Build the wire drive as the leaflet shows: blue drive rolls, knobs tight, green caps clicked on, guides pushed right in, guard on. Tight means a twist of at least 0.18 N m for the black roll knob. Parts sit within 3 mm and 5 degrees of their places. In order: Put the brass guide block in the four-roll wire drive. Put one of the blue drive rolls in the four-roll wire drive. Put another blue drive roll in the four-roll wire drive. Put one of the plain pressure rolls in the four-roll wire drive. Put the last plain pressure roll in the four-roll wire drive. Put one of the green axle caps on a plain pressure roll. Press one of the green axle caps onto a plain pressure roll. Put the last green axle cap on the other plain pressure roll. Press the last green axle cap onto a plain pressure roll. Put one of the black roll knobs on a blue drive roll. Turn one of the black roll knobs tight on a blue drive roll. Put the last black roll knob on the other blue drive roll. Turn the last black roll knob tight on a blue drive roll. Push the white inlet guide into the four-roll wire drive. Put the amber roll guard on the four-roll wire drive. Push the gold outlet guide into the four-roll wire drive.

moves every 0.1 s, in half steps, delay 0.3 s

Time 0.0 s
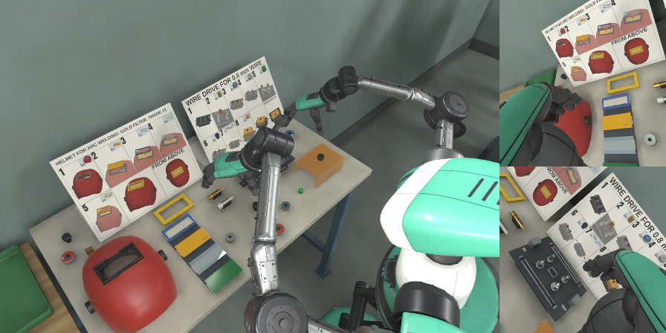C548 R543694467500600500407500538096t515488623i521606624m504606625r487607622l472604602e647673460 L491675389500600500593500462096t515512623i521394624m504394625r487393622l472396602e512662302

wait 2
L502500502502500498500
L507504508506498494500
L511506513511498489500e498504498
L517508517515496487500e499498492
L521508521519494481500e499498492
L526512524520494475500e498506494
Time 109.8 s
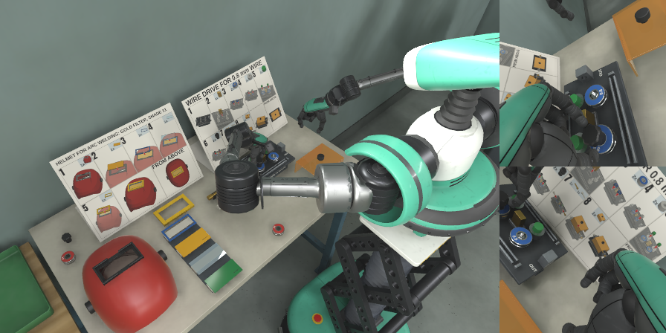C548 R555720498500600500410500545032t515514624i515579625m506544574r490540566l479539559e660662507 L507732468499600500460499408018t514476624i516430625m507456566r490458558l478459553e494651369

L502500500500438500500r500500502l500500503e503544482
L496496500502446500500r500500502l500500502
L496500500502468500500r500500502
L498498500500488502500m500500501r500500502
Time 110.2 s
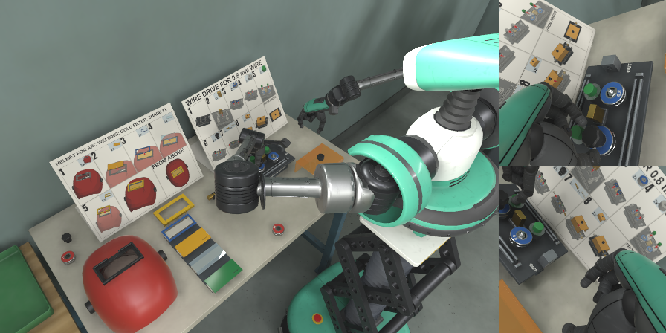C548 R555720498500600500410500544032t515514624i515579625m506544574r490540566l479539559e660662507 L508733467500600500502500400019t515477624i516429625m506457573r490459563l478461558e494654365

hold
L500500500
L502502500500502500500t500497500i499503500
L506504500500504498500t500496500
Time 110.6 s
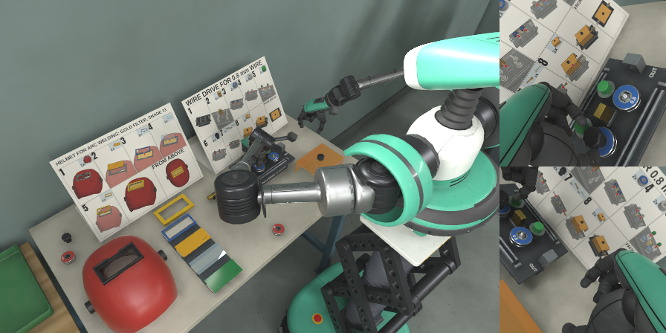C548 R555720498500600500410500545032t515514624i515579625m506544574r490540566l479539559e660662507 L507732467499600501522501402019t515477624i516429625m506457574r490460565l478461559e494656365

L508504499498508498500i500503500
L506502500498512500500t500501500i500504500
L502500502500514500500
L500498502500520500500i500504500
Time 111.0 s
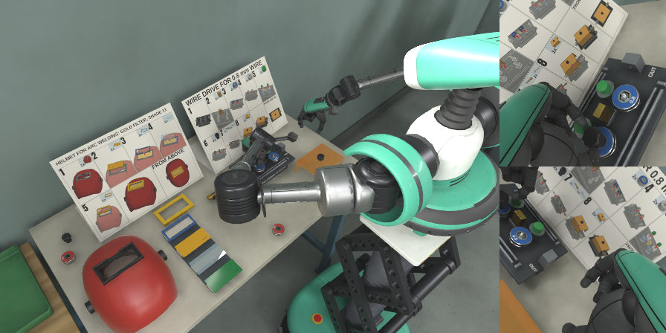C548 R555720498500600500410500545032t515514624i515579625m506544574r490540566l479539559e660662507 L508733467500600500520500402015t515474624i515431625m506457574r490460566l478461559e494656365

L500498500500528500500i500504500
L502500500500538498500i500504500
L502502500500544498500i500502500
L502500500500546500500t501489498i502511497m500499499r500500499l501500499
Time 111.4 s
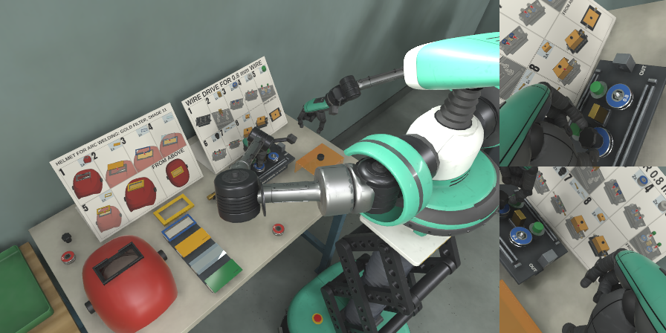C548 R555720498500600500410500545032t515514624i515579625m506544574r490540566l479539559e660662507 L508733468499600500508500400015t515476624i515434625m506457574r490460566l478461559e494655365

L500498500500548500500t502474492i504524490m500500497r500500497l501500497
L500498500500548498500t504463485i507535482m500500497
L502498500502550498500i507535482m500500497r500500497l501500497
L502498500502550500500t503464484i507536481m500500497r500500497l501500498
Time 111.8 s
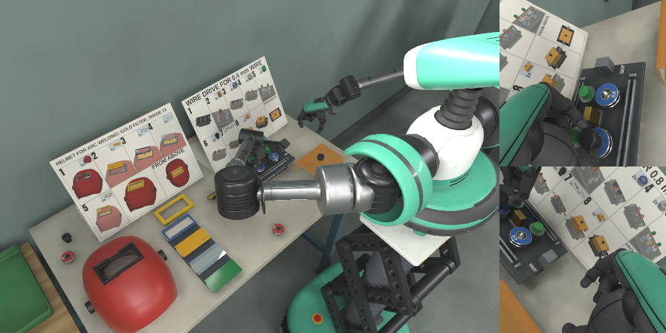C548 R555720498500600500410500545032t515514624i515579625m506544574r490540566l479539559e660662507 L509733468499600499478499403012t515474624i515436625m506457573r490460565l479461559e494654367

L502498500500550500500m500500497l501500498
L502498500500548500500m500500497r500500497l500500498
L502498500500548500500
L502498500500548500500m500500497r500499497l500500498
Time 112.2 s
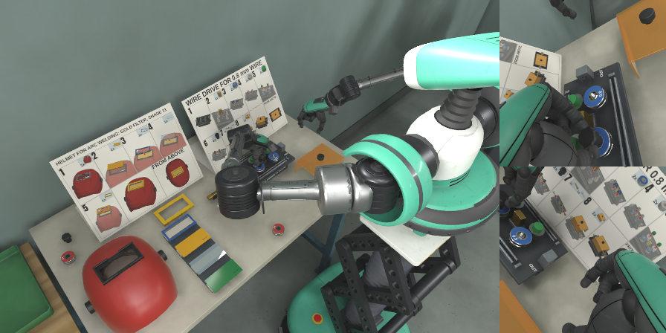C548 R555720498500600500410500545032t515514624i515579625m506544574r490540566l479539559e660662507 L508733468500600500446500416010t517472624i516437625m506456569r490460561l479461555e495658370

L502498500500544500500
L502498500500534500500t500464484m500500497r500499498l500499498
L502498500500522500500
L502498500500518500500
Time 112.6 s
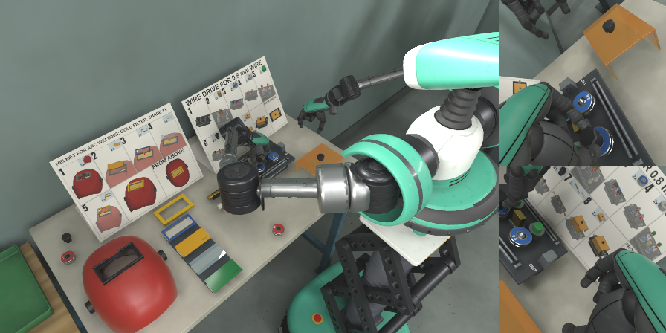C548 R555720498500600500410500545032t515514624i515579625m506544574r490540566l479539559e660662507 L508733468500600500422500438010t519472624i515437625m506456566r490459558l479461553e496661377

L502498498500516500500t497465484m500499499r500499499l500499499
L502498498500516500500
L502498500498516500500e501494520
L502498500498518500500
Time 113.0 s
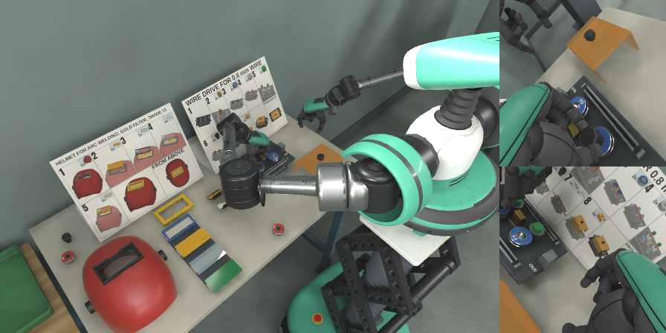C548 R555720498500600500410500545032t515514624i515579625m506544574r490540566l479539559e660662507 L508733468500600500413500451010t520472624i515437625m506456564r490459557l478460552e496662380

L500498498500518500500
L500498498500518498500t495465485r499499499l500499500
L500498498500518500500
L502498498500518500500
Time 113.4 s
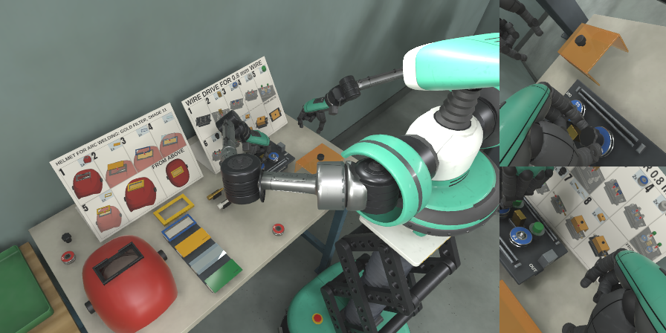C548 R555721498500600500410500544032t515514624i515579625m506544574r490540566l479539559e660662507 L508733468500600500408499461010t520472624i515437625m506455563r490458556l478459551e497662383

L502498500500518500500
L500498500500494500500
hold
Lt494465484i507537480
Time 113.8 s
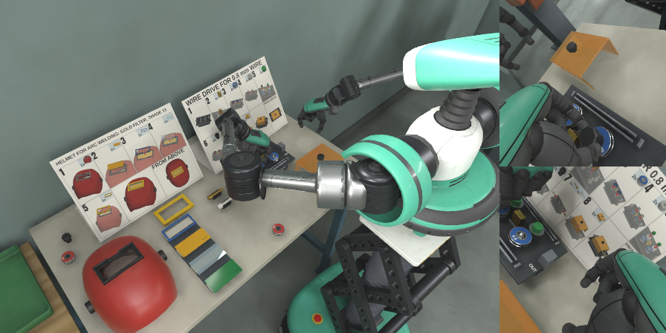C548 R555720498500600500410500545032t515514624i515579625m506544574r490540566l479539559e660662507 L509733468500600500404500472010t520472624i515437625m506455563r490457556l478458551e498663386

hold
hold
L498498500500508500500
L498496500500518500500
